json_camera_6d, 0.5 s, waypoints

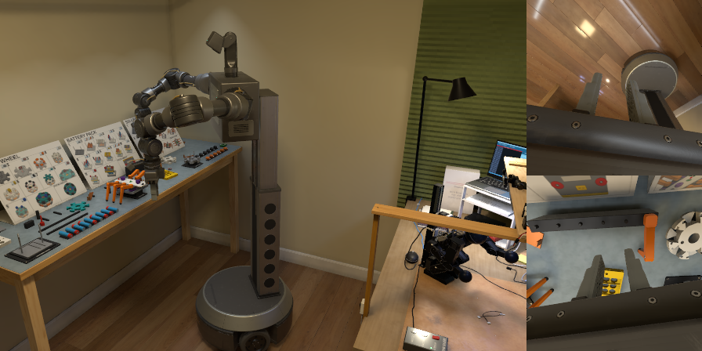R -692 -162 2519, 0 93 36, 27 -34 90, 29. L -438 80 1723, 0 93 36, -9 -36 93, 34. Base. Camera 900, 0 -93 -36
{"right": {"position": [-0.692, -0.162, 2.519], "rotation": [-0.964, -0.099, 0.248, 0.267, -0.342, 0.901], "gripper": 0.029}, "left": {"position": [-0.438, 0.080, 1.723], "rotation": [-0.996, 0.030, -0.088, -0.093, -0.362, 0.928], "gripper": 0.034}, "base": [0.000, 0.000, 0.000]}

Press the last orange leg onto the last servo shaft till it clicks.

{"right": {"position": [-0.697, -0.165, 2.591], "rotation": [-0.906, -0.158, 0.394, 0.424, -0.327, 0.844], "gripper": 0.029}, "left": {"position": [-0.437, 0.080, 1.723], "rotation": [-0.996, 0.031, -0.088, -0.093, -0.363, 0.927], "gripper": 0.034}, "base": [0.000, 0.000, 0.000]}
